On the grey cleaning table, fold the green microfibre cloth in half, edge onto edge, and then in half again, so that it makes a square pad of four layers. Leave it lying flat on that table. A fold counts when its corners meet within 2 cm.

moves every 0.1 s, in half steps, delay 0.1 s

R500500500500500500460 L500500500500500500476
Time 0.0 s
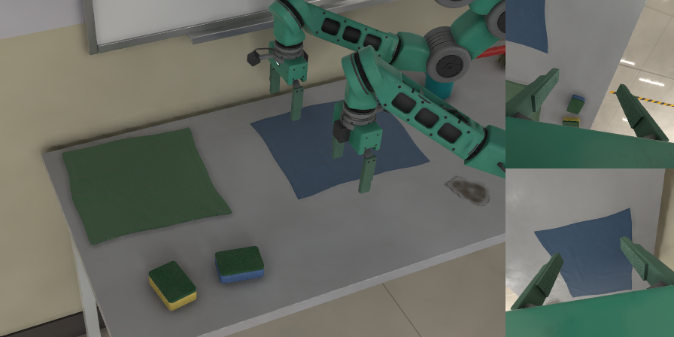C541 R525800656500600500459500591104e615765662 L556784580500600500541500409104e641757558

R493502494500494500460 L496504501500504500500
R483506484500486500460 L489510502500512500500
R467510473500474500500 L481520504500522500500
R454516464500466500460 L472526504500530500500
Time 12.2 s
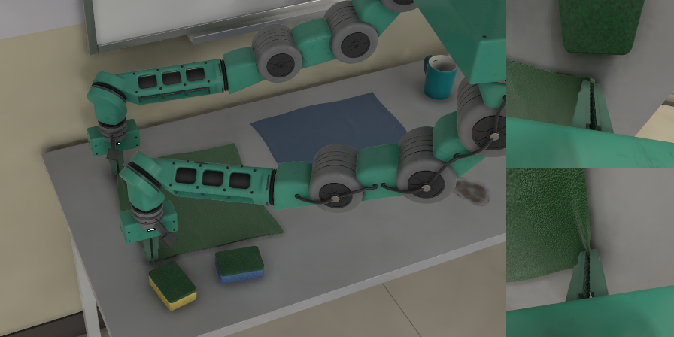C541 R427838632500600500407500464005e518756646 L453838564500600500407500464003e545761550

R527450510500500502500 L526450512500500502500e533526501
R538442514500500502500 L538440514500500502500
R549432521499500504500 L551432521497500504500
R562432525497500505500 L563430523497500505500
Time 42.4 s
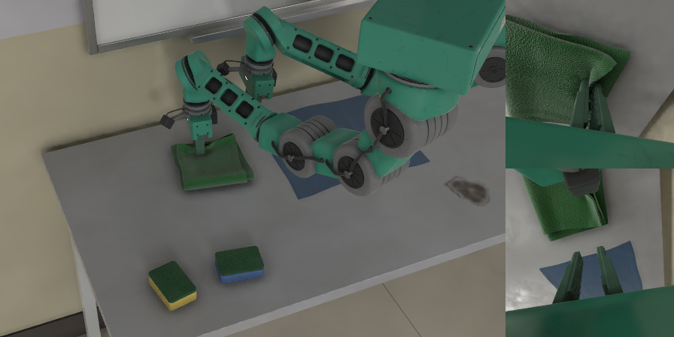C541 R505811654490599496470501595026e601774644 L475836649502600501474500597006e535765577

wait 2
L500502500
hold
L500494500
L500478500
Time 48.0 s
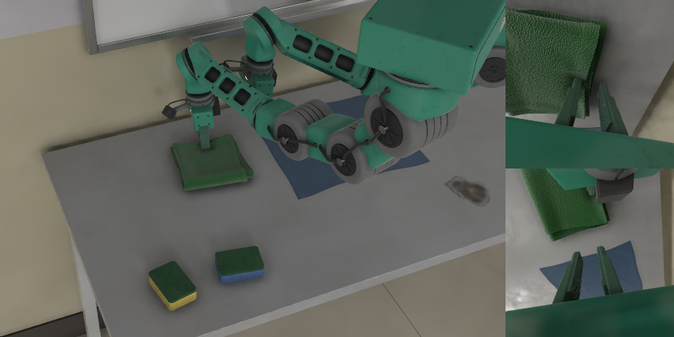C541 R505811654490599496470501595026e601774644 L477835658507600502483499599028e532760584

hold
L500490498
L500474498
L499452494
L497436487
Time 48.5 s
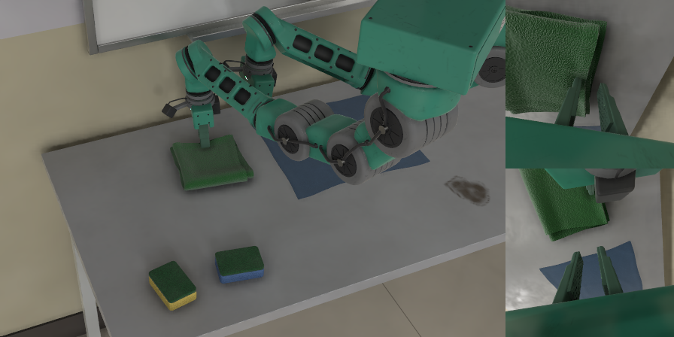C541 R505811654490599496470501595026e601774644 L477833658507600502483499599028e532760583

L492426478
L489426467
L489436457
L488446452
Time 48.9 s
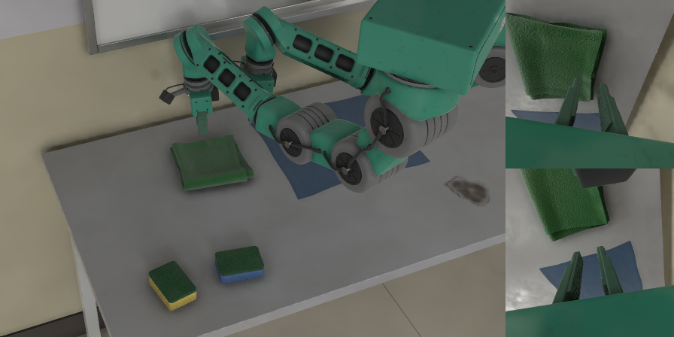C541 R505811654490599496470501595026e601774644 L476820654506600502483499599028e533759580

L489464457
L491476467
L495490483
hold
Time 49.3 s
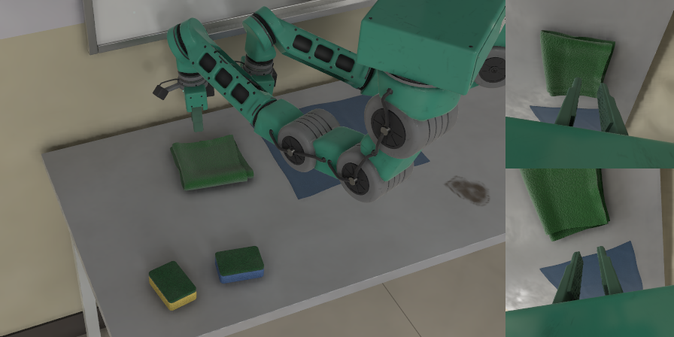C541 R505811654490599496470501595026e601774644 L474812646506600502483499599028e534760575

hold
hold
hold
hold
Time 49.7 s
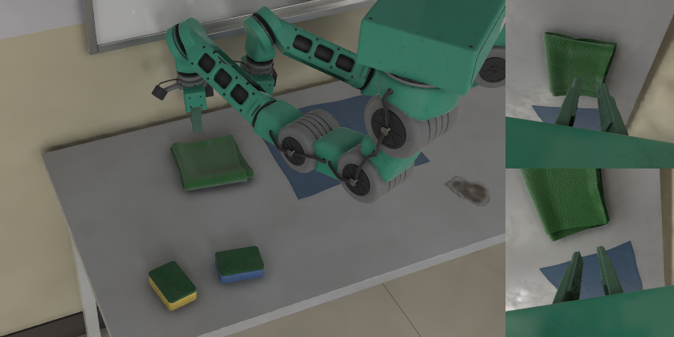C541 R505811654490599496470501595026e601774644 L474811645507600502483499599028e534760575

hold
hold
hold
hold
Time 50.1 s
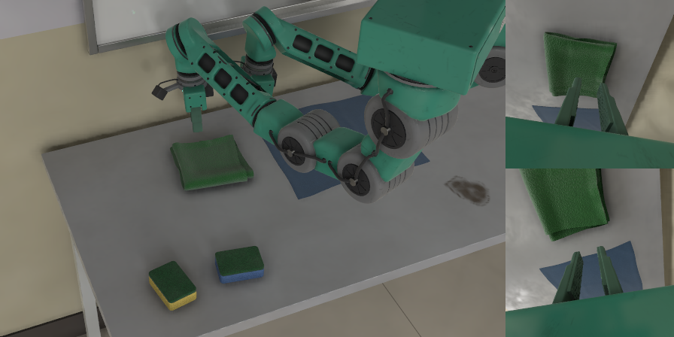C541 R505811654490599496470501595026e601774644 L474811645507600502483499599028e534760575

done
